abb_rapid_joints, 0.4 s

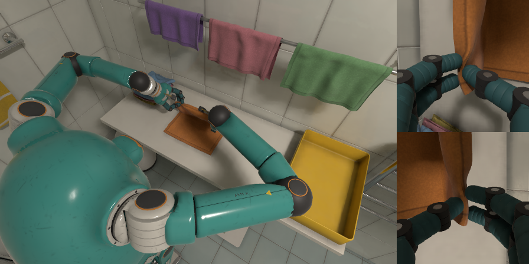R joints 75 64 -62 121 -123 63 -109, 516 -113 956, 53 31 -79, 82 4 56, 1, tips 0 -8 143, 12 10 145, -12 10 145. L joints 79 58 -64 124 -130 74 -95, 503 87 958, 57 -22 -79, -82 -4 -57, 0, tips 0 8 143, 12 -9 145, -12 -10 146. Torso joints 469. Base. Camera -14 -412 1667, 48 37 -79, 58 -81 -2
T_ROB_R: MoveAbsJ [75.3,64.0,-61.8,120.9,-123.2,63.0,-108.8], vmax, fine, tool0;
T_ROB_R: g_MoveTo 0.8;
T_ROB_R: Set_thumb [0.0,-7.8,142.6];
T_ROB_R: Set_index [11.5,10.2,145.2];
T_ROB_R: Set_middle [-11.5,9.9,145.5];
T_ROB_L: MoveAbsJ [78.9,57.6,-64.5,123.7,-129.9,73.6,-95.0], vmax, fine, tool0;
T_ROB_L: g_MoveTo 0.2;
T_ROB_L: Set_thumb [0.0,8.0,143.2];
T_ROB_L: Set_index [11.5,-8.7,145.4];
T_ROB_L: Set_middle [-11.5,-9.8,145.8];
Set_torso [468.6];
Set_base [0.0,0.0,0.0];

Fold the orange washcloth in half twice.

T_ROB_R: MoveAbsJ [70.8,66.0,-62.0,130.6,-134.5,65.2,-100.9], vmax, fine, tool0;
T_ROB_R: g_MoveTo 0.0;
T_ROB_R: Set_thumb [0.0,-1.7,139.6];
T_ROB_R: Set_index [11.5,4.0,142.7];
T_ROB_R: Set_middle [-11.5,2.9,142.5];
T_ROB_L: MoveAbsJ [76.3,57.2,-66.5,132.2,-139.7,78.6,-87.7], vmax, fine, tool0;
T_ROB_L: g_MoveTo 0.0;
T_ROB_L: Set_thumb [0.0,-0.2,139.4];
T_ROB_L: Set_index [11.5,-2.3,143.2];
T_ROB_L: Set_middle [-11.5,-1.7,142.5];
